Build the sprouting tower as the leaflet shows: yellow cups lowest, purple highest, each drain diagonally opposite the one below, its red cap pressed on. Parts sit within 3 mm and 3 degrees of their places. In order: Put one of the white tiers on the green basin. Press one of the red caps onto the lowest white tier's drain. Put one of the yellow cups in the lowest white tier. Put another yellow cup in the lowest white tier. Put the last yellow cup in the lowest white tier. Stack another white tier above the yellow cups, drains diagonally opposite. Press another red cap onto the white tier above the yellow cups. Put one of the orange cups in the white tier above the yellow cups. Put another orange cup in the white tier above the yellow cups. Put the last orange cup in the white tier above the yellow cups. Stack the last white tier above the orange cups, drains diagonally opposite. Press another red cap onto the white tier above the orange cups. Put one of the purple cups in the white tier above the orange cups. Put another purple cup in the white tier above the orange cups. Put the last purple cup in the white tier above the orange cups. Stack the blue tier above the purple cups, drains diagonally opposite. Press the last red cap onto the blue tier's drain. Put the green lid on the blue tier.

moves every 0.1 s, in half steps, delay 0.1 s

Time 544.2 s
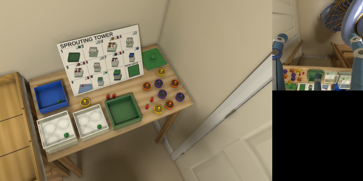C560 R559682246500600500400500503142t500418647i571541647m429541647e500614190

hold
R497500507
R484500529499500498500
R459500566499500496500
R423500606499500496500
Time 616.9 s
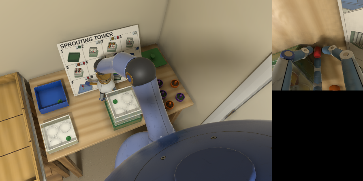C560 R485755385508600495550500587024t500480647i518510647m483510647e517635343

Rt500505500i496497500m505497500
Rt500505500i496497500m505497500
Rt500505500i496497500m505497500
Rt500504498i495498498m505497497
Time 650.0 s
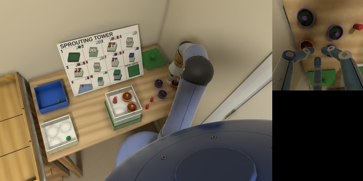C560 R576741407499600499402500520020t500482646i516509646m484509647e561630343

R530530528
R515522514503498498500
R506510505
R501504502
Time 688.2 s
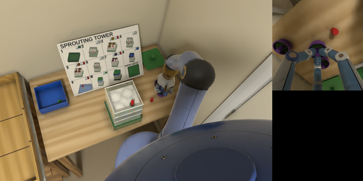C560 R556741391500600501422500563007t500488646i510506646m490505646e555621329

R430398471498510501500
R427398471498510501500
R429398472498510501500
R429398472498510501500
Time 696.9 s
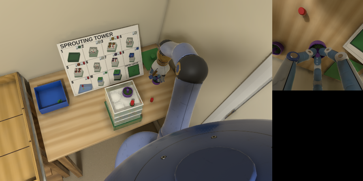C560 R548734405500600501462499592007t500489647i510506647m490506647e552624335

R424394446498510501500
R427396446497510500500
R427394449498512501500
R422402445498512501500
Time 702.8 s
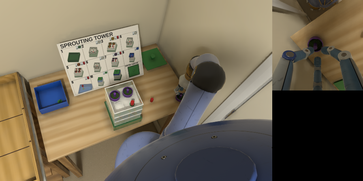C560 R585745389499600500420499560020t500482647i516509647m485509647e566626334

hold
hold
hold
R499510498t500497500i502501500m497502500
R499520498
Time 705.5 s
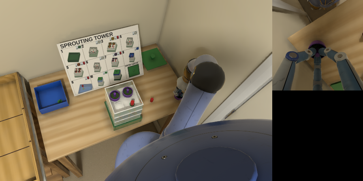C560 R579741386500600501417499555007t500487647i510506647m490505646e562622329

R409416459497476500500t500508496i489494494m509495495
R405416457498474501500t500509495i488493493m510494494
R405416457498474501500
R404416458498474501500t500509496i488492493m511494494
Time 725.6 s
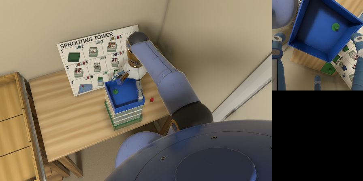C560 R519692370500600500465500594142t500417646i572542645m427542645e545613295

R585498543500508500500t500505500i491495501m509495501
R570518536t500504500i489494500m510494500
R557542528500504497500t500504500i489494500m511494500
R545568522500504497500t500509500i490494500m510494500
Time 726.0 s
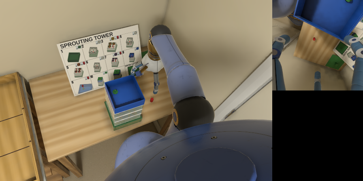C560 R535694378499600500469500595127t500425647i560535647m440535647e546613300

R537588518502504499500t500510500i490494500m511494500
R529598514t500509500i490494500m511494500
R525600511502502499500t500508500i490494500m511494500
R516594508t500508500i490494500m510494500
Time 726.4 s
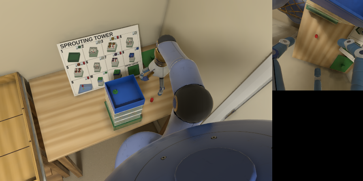C560 R543712382500600499471501596100t500436647i548528647m453527647e547615310

R510588503t500509500i489494500m510494500
R504578499t500509500i489494500m510494500
R502572499t500510500i490494500m510494500e511514543
R501570502t500509500i490494500m510494500
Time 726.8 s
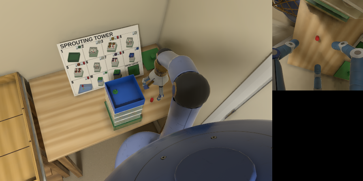C560 R545729383500600499471501596078t500445647i537522647m463521647e547617318

R501568502501502502500t500511500i489494500m510494500
R500558500t500512500i489494500m510494500
R499546498t500512500i495497500m504497500
R499530498t500513500i495497500m505497500
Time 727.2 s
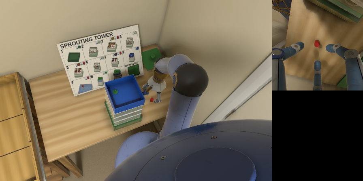C560 R545744383500600500472500596047t500460647i524514647m476514647e550621329

R500518500t500513500
R500508500t500502499i497498499m503498499
Rt500506497i490494496m511494496
Rt500505500i499500500m501500500
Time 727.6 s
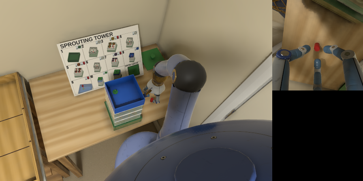C560 R545747383500600500472500596034t500471647i520512646m480511646e550622331

Rt500508499i494497498m506497498
Rt500511497i490494495m510494495
R500502500t500500501i503502501m497502501
R500510500
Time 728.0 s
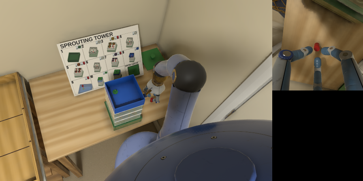C560 R545747383500600500472500596018t500480645i513508644m486508644e550622331

R500518500i509505504m491505504
R500526500
R500528497
R500522497
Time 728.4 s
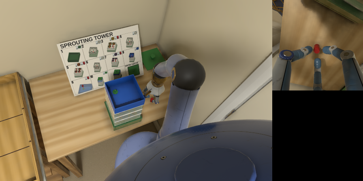C560 R545752383500600500472500596029t500477647i519511646m481511646e550624335

R500514500
R500506500
R500502500
hold
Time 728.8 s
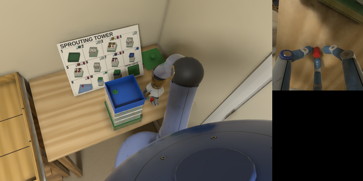C560 R545754383500600500472500596030t500477647i520511647m480511647e550625337

hold
Rt500506500i496498500m504498500
hold
Rt500506500i496497500m504498500
Rt500506500i496497500m504497500
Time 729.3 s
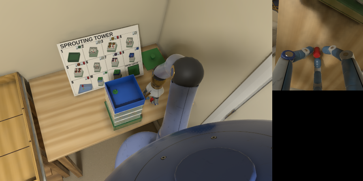C560 R545754383500600500472500596022t500482647i517510647m483510647e550625337

Rt500506500i496497500m504497500
Rt500506500i495498500m504497500
Rt500502499i498499499m502499499
Rt500507496i491495495m509495495
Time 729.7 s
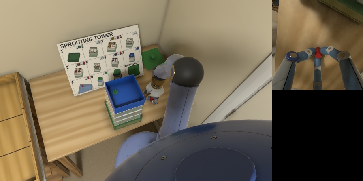C560 R545754383500600500472500596015t500487648i514508647m486508647e550625337

Rt500513492i484490489m517491489
Rt500517490i480488486m521488486
Ri480489487m520489487
Rt500515492m519489488
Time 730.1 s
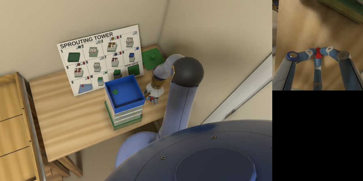C560 R545754383500600500472500596012t500489646i513507646m487508646e550625337

R500492500
R500478500
R500454500
R500432500
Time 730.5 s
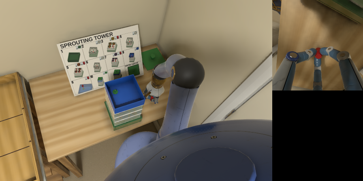C560 R545750383500600500472500596012t500489646i513507646m487508646e550623333

R500418500
R500414500
R498412501
R497414500
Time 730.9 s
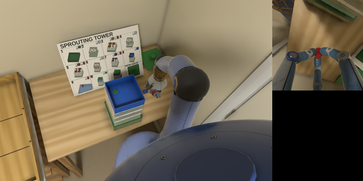C560 R545732383500600501472499596012t500489646i513507646m487507646e549617320

R492406499
R484396494
R465390488499504498500
R440394481499506498500
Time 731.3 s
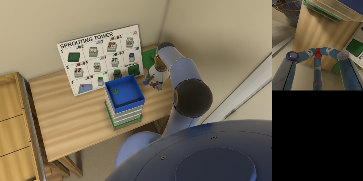C560 R541711381500600501473499596012t500489646i513507646m487507646e547614307

R421400475497506500500
R414406473498508501500
R409426472498508501500
R406456471498508501500
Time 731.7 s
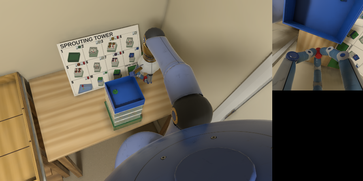C560 R526693377500600501478499598012t500489646i513507646m487507646e545613299

R399490469498508501500
R394518465498510501500
R402534466498508501500
R424536476498506501500
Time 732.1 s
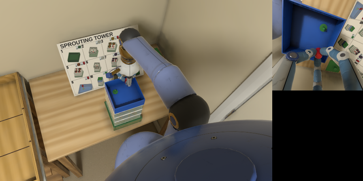C560 R505692370501600500484500599012t500489646i513507646m487507646e543613299

R447532484500504503500
R469524490t500514492m520490488
R484514494501502502500
hold
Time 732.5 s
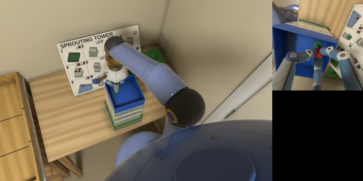C560 R495699367500600500487500599012t500489646i513507646m487507646e541614303

hold
hold
R502506499
R502512496
R502514496
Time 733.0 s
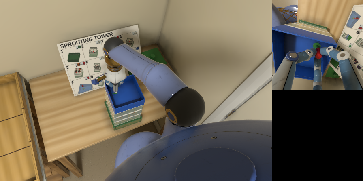C560 R495700367500600500487500599012t500489646i513507646m487507646e541614303

R502514496
R502512499
R500510500
hold
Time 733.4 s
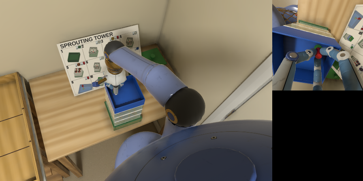C560 R495702366500600500487500599011t500489646i513507646m487507646e541614303

hold
hold
R500506500
R500512500
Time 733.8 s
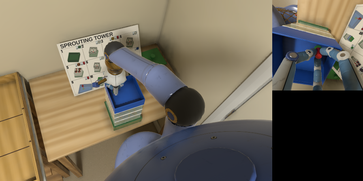C560 R495703366500600500487500599011t500489646i513507646m487507646e541614304

R500512500
R500510500
hold
hold
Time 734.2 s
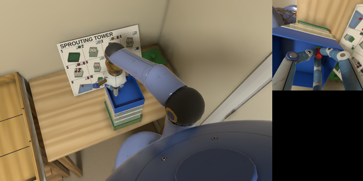C560 R495704366499600501487499599011t500489646i513507646m487507646e541614304

R500504500
R500500500
R500496500
R501494502i480490488m521491488
R501494502
hold
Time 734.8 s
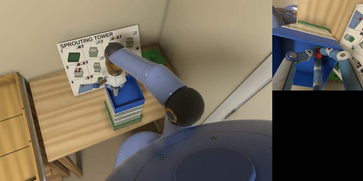C560 R495704366500600500487500599011t500489646i513507646m487508646e541614304

hold
R500498500
hold
R500500500
R502502499
R502502499
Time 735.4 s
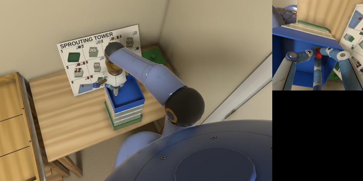C560 R495704366500600500487500599012t500489646i513507646m487508646e541614304

R502502499
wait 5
R502502499
Rt500513493i479490487m521490487
hold
hold
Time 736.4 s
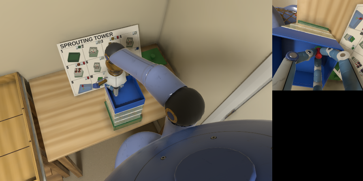C560 R496704366500600501487499599013t500488646i514508646m487508646e541614304

Rt500507497i489495494m511495494
Rt500501500i499500500m501500500
Rt500499500i501500500m499500500
Rt500498500i501501500m499501500
Ri501501500m498501500
Rt500498500
Ri501500500
Rm501499500
R500496500
R500484500
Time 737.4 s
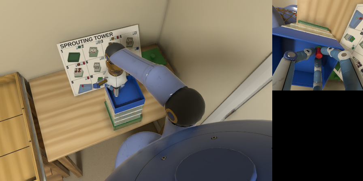C560 R496704366500600500487499599018t500485646i515509646m485509646e541614304

R505468507i501501499
R512452516499496498500
R522452538500492500500t500498500i499500500
R537466562500490500500m499500500
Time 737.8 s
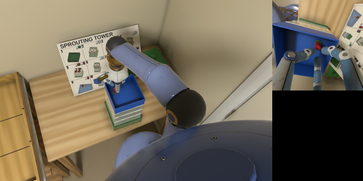C560 R498695370500600501485499599018t500485646i516509646m486509646e542614303

R547482580500486500500t500498500
R551494589500484500500
R552506590502484499500t500499500
R553516595502482499500
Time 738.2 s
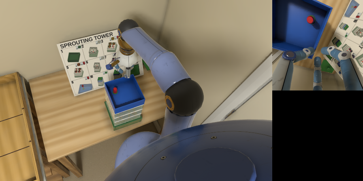C560 R509694387500600500474500597019t500483646i515509646m485509646e542616314

R555528598502482499500
R555542601502482499500e516530584
R557550604502482499500
R559554603503482500500
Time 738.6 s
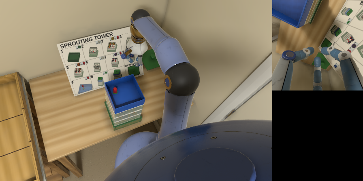C560 R519700405500600500463501593019t500482646i515509646m485509646e544620327

R559556603504482499500
R558554601504482499500
R556554603503482500500
R557552604503482500500
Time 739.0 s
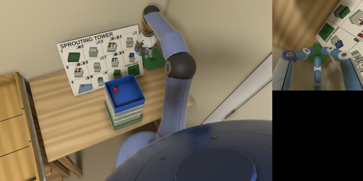C560 R533713429500600500450500586019t500482646i515509646m485509646e549635351

R555556601504482499500
R552562593504482499500
R544576579503486500500
R536594565503488500500
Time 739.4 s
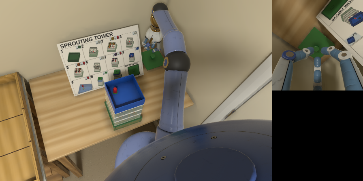C560 R544726449500600500439500580019t500482646i515509646m485509646e552656368

R525594549504492499500
R515580531503494498500
R510562520
R505540511503498500500
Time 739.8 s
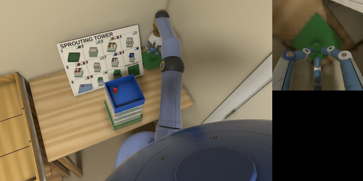C560 R549743456500600501436499577019t500482646i515509646m485509646e552671374

R503520505
hold
R498502501
hold
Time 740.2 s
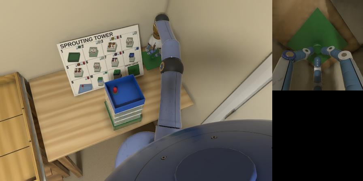C560 R549746457500600502435498576019t500482646i515509646m485509646e553672375

hold
hold
R500498500
hold
R498498501
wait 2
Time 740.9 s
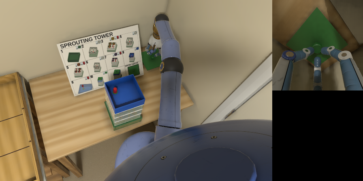C560 R549745457500600502435498576019t500482646i515509646m485509646e552673375

hold
R500512497t500494500i505503500m494503500
R500524497t500488500i510506500m490506500
R502534499t500487500i512507500m488507500
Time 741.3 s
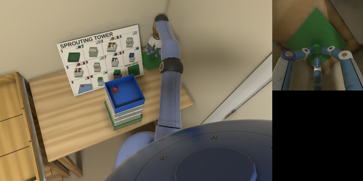C560 R549748457500600502435498576029t500477646i519511646m481511646e553673375

R503538500
R500532500
R500518500
R499506498
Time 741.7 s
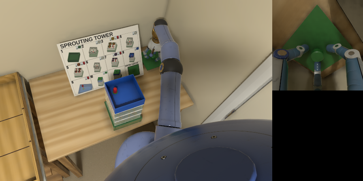C560 R549754457500600502435498576048t500468646i527516646m472516646e553675376

hold
hold
Rt500502500i498499500m502499500
Rt500505500i496498500m504498500
hold
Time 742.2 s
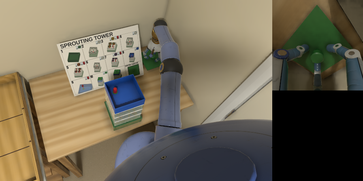C560 R549754456500600502435498576045t500470646i526515646m474515646e553675375

Rt500504500i496498500m504498500
Rt500504500i496497500m504498500
Rt500504500i496497500m504498500
Rt500504500i496497500m504498500
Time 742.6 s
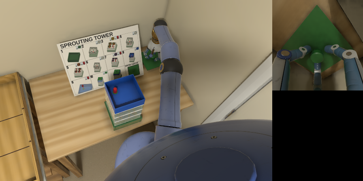C560 R549754456500600502435498576034t500476646i522513646m478513646e553675375

Rt500504500i496498500m504498500
Rt500504500i496498500m504498500
Rt500504500i496498500m504498500
Rt500499500i496498500m504497500
